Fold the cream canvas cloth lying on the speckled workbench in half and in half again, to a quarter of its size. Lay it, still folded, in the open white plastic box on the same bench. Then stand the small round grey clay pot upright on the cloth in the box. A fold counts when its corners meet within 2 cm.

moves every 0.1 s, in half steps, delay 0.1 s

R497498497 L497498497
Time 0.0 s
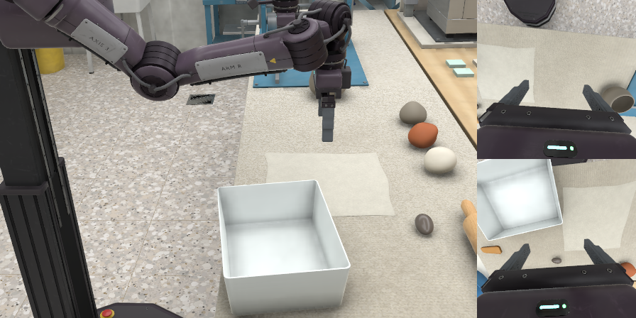C529 R539623502500600500508500600110e457589502 L529623613499600500507500600110e469539652

R496500499500504500500 L500498494500504500500
R496502501500510500494 L502500490500510500494
R496504504500516500500 L503502483500516500500e516488482
R497504508500522500490 L505506476500522500496e522480476
R497508511501526499500 L506508472501526499500e524482474
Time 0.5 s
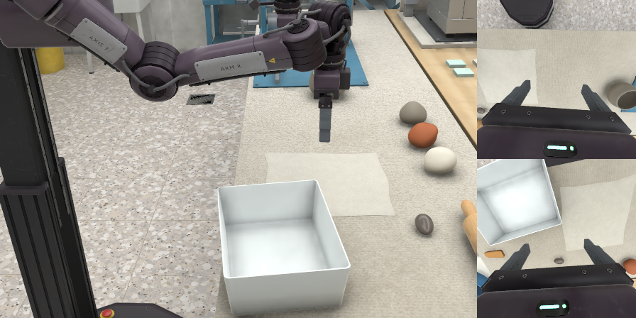C529 R539623503500600500517500599110e456589502 L530624611499600500517501599100e470538651

R498510510501528499485 L506510469501530499495e524484471
R498510510500530500500 L508506470500530500500e523482469
R501508513500532500496e503502489 L510506473500530500496e525482468
R500506514500530500500 L510506476500530500500
R500506511500530500495 L509504475500530500495
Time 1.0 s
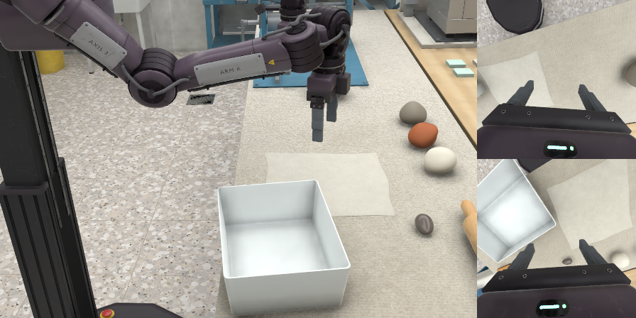C529 R540626507500600500544500590091e455592501 L533626603499600500544500590091e475533644

R497512511500530500500 L507508473500530500500
R500506511501530499496 L512508472499530499496
R500508511501530499500 L512510472500530500500e520498464
R497508511500530500495e504498496 L512508472500532500495
R497506511500530500500 L513504471501530499500
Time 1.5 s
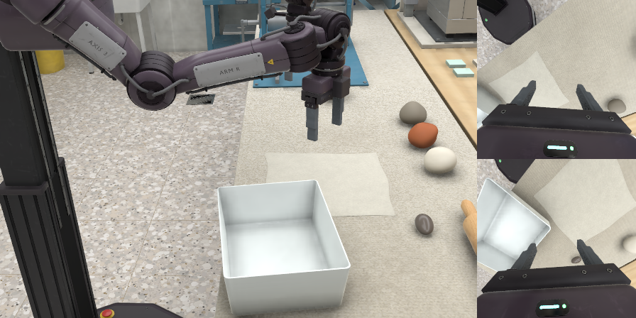C529 R541629510500600500568500573077e454593500 L537629596499600500568501573077e480532637

R500506511499530499496 L510506470501530499496
R497512511500530500500 L506510472500530500500
R498508513501530499495 L509506472499530499495
R498508513501530499500 L509508475500530500500
R498508513500530500496 L509508475500530500496
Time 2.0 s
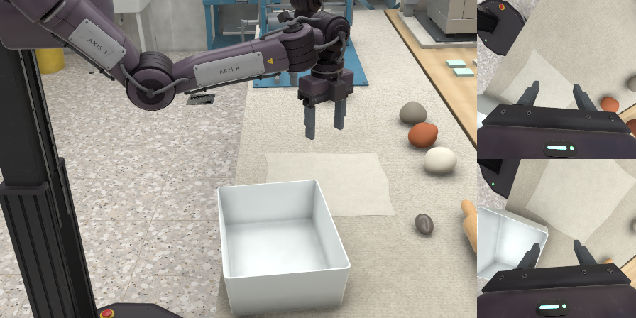C529 R541632514500600500586500551068e454592499 L540632589500600500586500551068e483532629

R500506511500530500500 L510508473500530500500
R500506511500530500495 L510508473501530499495
R497506511500530500500 L509506472500530497500
R497506511501532499496 L507504473499532499496
R497508511501532499500 L506504475500532500500
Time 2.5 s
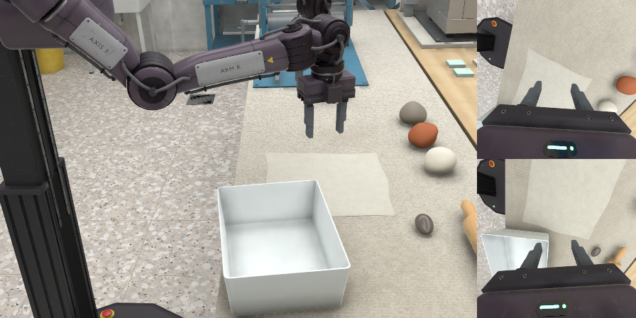C529 R542634518500600500597501523055e454592500 L544634581500600500597500523055e486533620

R497508511500530500496 L507506473500530500496
R498506510500526500500 L509506475500526500500
R498506507500524500500 L507506479500524500500
R500504506499518499500 L504504485500518500500
R499502504499512499500 L502502487501512499500
